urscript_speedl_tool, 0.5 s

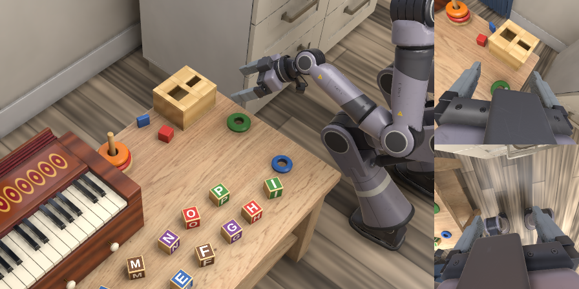R 351 1069 1462, 0 100 0, 66 0 75, 94. L 118 1164 1152, -77 61 19, 23 -1 97, 94. Camera 1334, 4 78 63, 100 -5 0

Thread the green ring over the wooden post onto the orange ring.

speedl(in_tool([0.000, 0.000, 0.103, 0.00, 0.00, 0.00]), a=5) # right
rq_move(0) # right
speedl(in_tool([-0.082, -0.001, 0.063, 0.00, 0.00, 0.00]), a=5) # left
rq_move(0) # left
